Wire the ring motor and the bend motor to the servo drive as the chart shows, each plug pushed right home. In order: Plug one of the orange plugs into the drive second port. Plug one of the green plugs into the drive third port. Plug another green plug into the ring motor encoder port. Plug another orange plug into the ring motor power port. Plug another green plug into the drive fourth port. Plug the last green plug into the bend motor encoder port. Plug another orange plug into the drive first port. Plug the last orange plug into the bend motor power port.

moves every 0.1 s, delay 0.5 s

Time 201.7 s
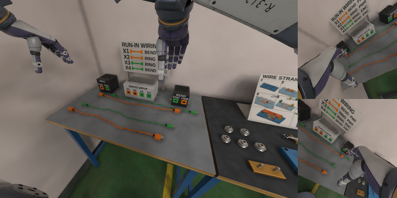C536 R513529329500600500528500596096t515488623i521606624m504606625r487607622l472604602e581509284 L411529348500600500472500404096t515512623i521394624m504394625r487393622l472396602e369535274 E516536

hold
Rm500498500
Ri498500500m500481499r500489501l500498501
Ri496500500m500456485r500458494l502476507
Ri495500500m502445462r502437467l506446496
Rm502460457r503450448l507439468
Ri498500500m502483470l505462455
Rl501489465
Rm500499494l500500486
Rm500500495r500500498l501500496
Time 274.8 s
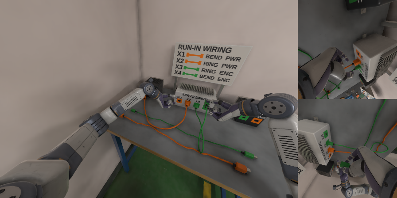C536 R576580350444511582504599490005t516532625i516559626m506545563r490543556l478542551e615606256 L543599385600508500508403477024t515480624i515427625m507456574r490460566l479461559e438593326 E516536

L490492503515511503500
L491493503515510503500
L491494503515510503500
L491494503515510503500
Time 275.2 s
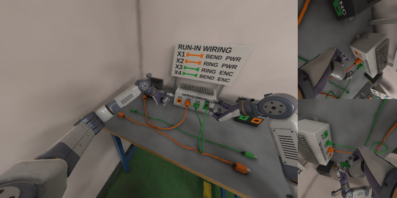C536 R576580350444511582504599490005t517532625i516559626m506545563r490543556l478542551e615606256 L537595386598514488507411456024t515480624i515427625m507456574r490460566l479461559e433591327 E516536

L491494504515510503500
L490495505515510503500e493493501
L490497505515510504500
L490497505515510504500
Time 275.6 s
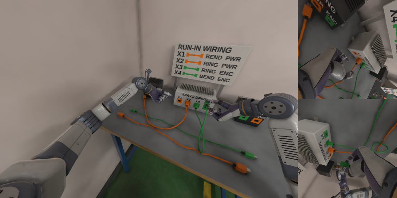C536 R576580350444511582504599490005t517532625i516559626m506545563r490543556l478542551e615606256 L533593386595522477503423437024t515480624i515427625m507456574r490460566l479461559e430589327 E516536

L490497505515510504500
L490497506515510505500
L489498505515510505500
L489498505515510505500
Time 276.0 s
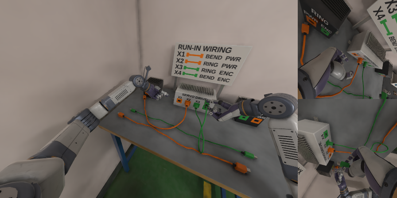C536 R576580350444511582504599490005t517532625i516559626m506545563r490543556l478542551e615606256 L529591388590532470496438422024t515480624i515427625m507456574r490460566l479461559e428587327 E516536

L489497504515510505500
L490496504515510505500
L490497505515510505500
L490498505515509505500
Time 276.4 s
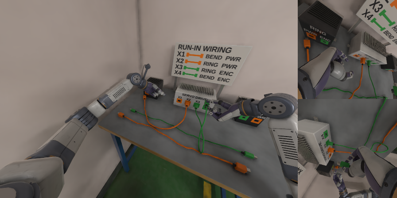C536 R576580350444511582504599490005t517532625i516559626m506545563r490543556l478542551e615606256 L525590390582545465487455412024t515480624i515427625m507456574r490460566l479461559e426585328 E516536

L490498505515509505500
L490498505515510505500
L490498505515510505500
L491499504515510505500
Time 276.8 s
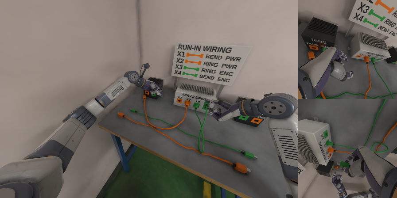C536 R576580350444511582504599490005t517532625i516559626m506545563r490543556l478542551e615606256 L520590391574558465477473407024t515480624i515427625m507456574r490460566l479461559e425583328 E516536

L491499504515510505500
L491499504514510506500
L491500505514509507500
L491500505514509507500
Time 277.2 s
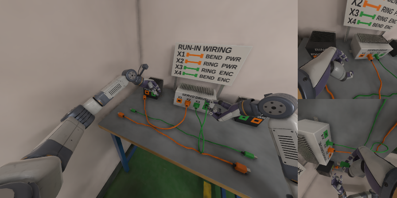C536 R576580350444511582504599490005t517532625i516559626m506545563r490543556l478542551e615606256 L516589394565570469465491407024t515480624i515427625m507456574r490460566l479461559e423582328 E516536

L491500505515509506500
L491500505515509506500
L491501505514509507500
L491502506514510507500
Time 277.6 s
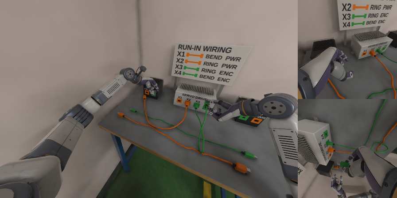C536 R576580350444511582504599490005t517532625i516559626m506545563r490543556l478542551e615606256 L511589396555580476452506412024t515480624i515427625m507456574r490460566l479461559e422581327 E516536

L491503506514510507500
L492503506514509506500
L492503505513508506500
L493502505512507506500
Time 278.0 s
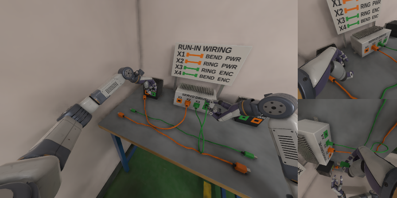C536 R576580350444511582504599490005t517532625i516559626m506545563r490543556l478542551e615606256 L507590398545589487441519422024t515480624i515427625m507456574r490460566l479461559e421580327 E516536

L494502505511507505500e496497499
L495502505510506505500
L494502504509506504500
L495502503508505504500
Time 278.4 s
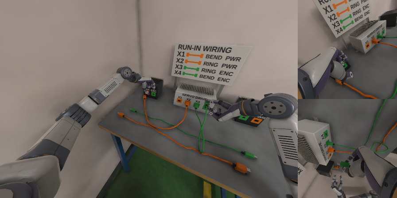C536 R576580350444511582504599490005t517532625i516559626m506545563r490543556l478542551e615606256 L504591401535594500429527435024t515480624i515427625m507456574r490460566l479461559e420580327 E516536

L495502502507505503500
L497502502506504502500
L498502502505503502500
L499501502
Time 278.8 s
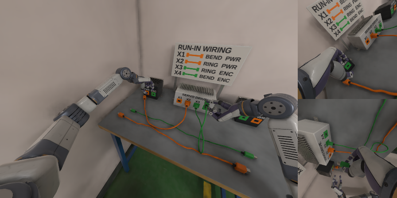C536 R576580350444511582504599490005t517532625i516559626m506545563r490543556l478542551e615606256 L501592403529595512421530446024t515480624i515427625m507456574r490460566l479461559e418579327 E516536

L499500501501501501500
hold
hold
hold
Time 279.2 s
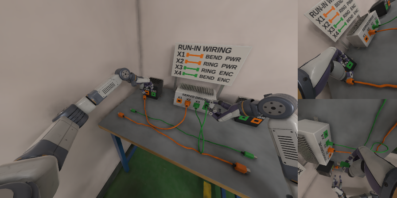C536 R576580350444511582504599490005t517532625i516559626m506545563r490543556l478542551e615606256 L499593405526595519417532455024t515480624i515427625m507456574r490460566l479461559e417580326 E516536

L498500501502501501500
L496501502505503503500
L494502503509505505500
L493503504511507506500
L492505505512508507500
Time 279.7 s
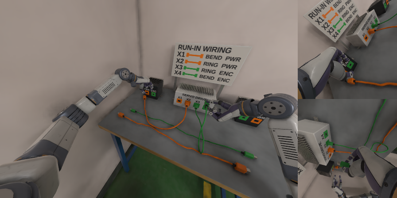C536 R576580350444511582504599490005t517532625i516559626m506545563r490543556l478542551e615606256 L499593405525595520416531456024t515480624i515427625m507456574r490460566l479461559e417580326 E516536

L493506506512508507500
L494507506512508507500
L494507507512508507500
L495508508512507507500
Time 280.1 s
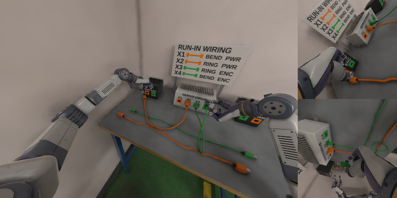C536 R576580350444511582504599490005t517532625i516559626m506545563r490543556l478542551e615606256 L497594406522594527412531463024t515480624i515427625m507456574r490460566l479461559e416580326 E516536

L496509508512507507500i500499500
L496511508512508507500
L496513508512508507500
L497514509512508507500
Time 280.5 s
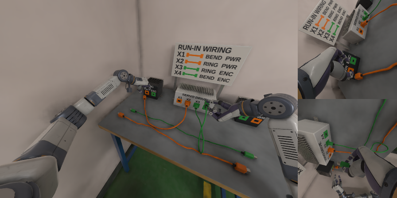C536 R576580350444511582504599490005t517532625i516559626m506545563r490543556l478542551e615606256 L494596409516590541406527479024t515480624i515427625m507456574r490460566l479461559e415581325 E516536

L498515509511507507500
L498518510508505505500
L499522510504503503500
L500522508
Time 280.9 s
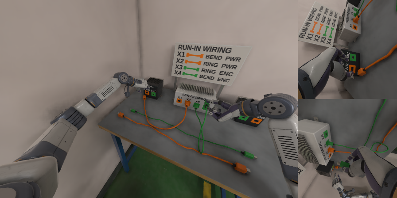C536 R576580350444511582504599490005t517532625i516559626m506545563r490543556l478542551e615606256 L492600413513583554402520493024t515480624i515426625m507456574r490460566l479461559e415582325 E516536

L501518507
L500510504
hold
L500501500
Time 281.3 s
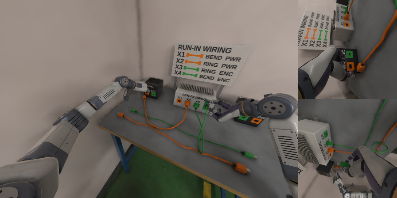C536 R576580350444511582504599490005t517532625i516559626m506545563r490543556l478542551e615606256 L491606417511576564401512504024t515480624i515426625m507456574r490460566l479461559e416585324 E516536

Rt501519494
hold
hold
hold
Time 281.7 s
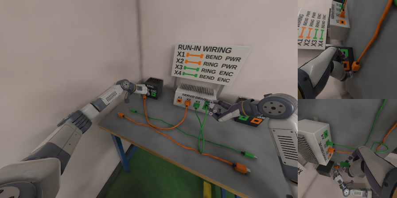C536 R576580350444511582504599490005t517532625i516559626m506545563r490543556l478542551e615606256 L491612420511576564401511504024t515480624i515426625m507456574r490460566l479461559e419587324 E516536

hold
hold
hold
hold
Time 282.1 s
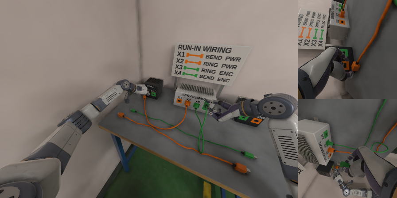C536 R576580350444511582504599490005t517532625i516559626m506545563r490543556l478542551e615606256 L491613420511576564401511504024t515480624i515426625m507456574r490460566l479461559e420587324 E516536

hold
hold
hold
hold
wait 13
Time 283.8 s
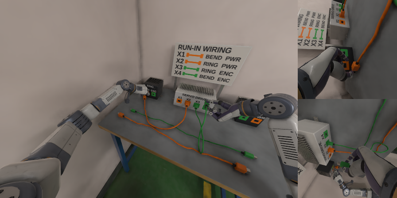C536 R576580350444511582504599490005t517532625i516559626m506545563r490543556l478542551e615606256 L491613420511576564401511504024t515480624i515426625m507456574r490460566l479461559e420587324 E516536

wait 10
L500502500
L500504501
L500506501
L500506501501499500500
L500507501
L500506502
L500506502
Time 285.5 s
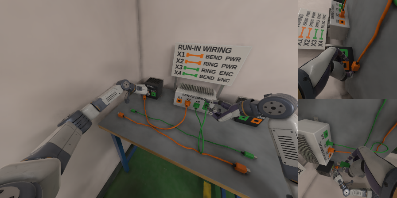C536 R576580350444511582504599490005t517532625i516559626m506545563r490543556l478542551e615606256 L491613420511576564401511504024t515480624i515426625m507456574r490460566l479461559e420588324 E516536

L500506501
L500506500
L500506500
L500506501
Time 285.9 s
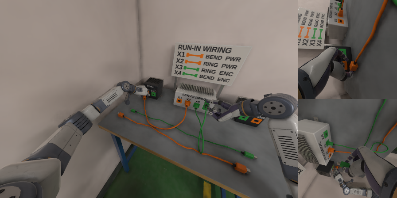C536 R576580350444511582504599490005t517532625i516559626m506545563r490543556l478542551e615606256 L491615420511576564401511504024t515480624i515426625m507456574r490460566l479461559e420589324 E516536

L500506501
Rt503519494 L500504501
hold
hold
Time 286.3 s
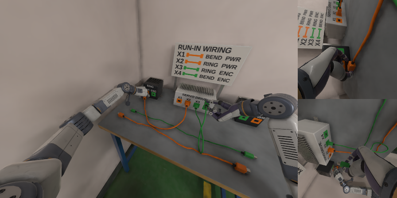C536 R576580350444511582504599490005t517532625i516559626m506545563r490543556l478542551e615606256 L491618421511576564401511504024t515480624i515426625m507456574r490460566l479461559e421590324 E516536

hold
hold
hold
Lt500497500i500503500
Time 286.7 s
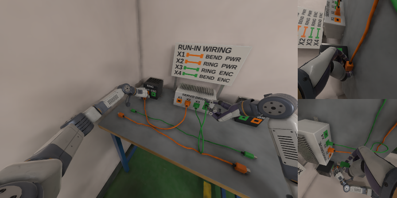C536 R576580350444511582504599490005t517532625i516559626m506545563r490543556l478542551e615606256 L491620421511576564401511504024t515480624i515426625m507456574r490460566l479461559e421591324 E516536

Lt500496500i500504500
Lt500496500i500504500
Lt500496500i500504500
Lt500497500i500504500
Lt500496500i500504500
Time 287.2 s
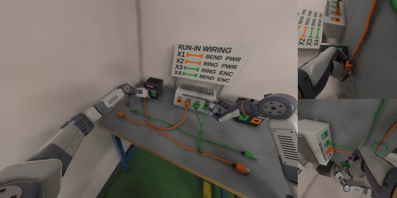C536 R576580350444511582504599490005t517532625i516559626m506545563r490543556l478542551e615606256 L491620421511576564401511504024t515480624i515426625m507456574r490460566l479461559e421591324 E516536

Lt500496500i500504500
Lt500496500i500504500
Lt500496500i500504500
Lt500496499i500504499
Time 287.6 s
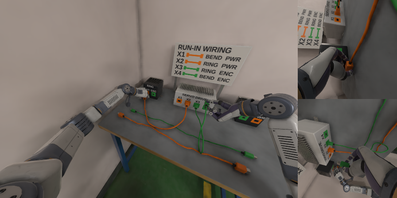C536 R576580350444511582504599490005t518532625i516559626m506545563r490543556l478542551e615606256 L491620421511576564401511504017t515475624i515431625m507456574r490460566l479461559e421591324 E516536

Lt502482494i503518494m500500498r500500498l500500498
Lt503469487i505530486m500500497r500500497
Lt504464483i507535482m500500497r500500497l501500497
Lt504464483i506535482m500500497r500500497
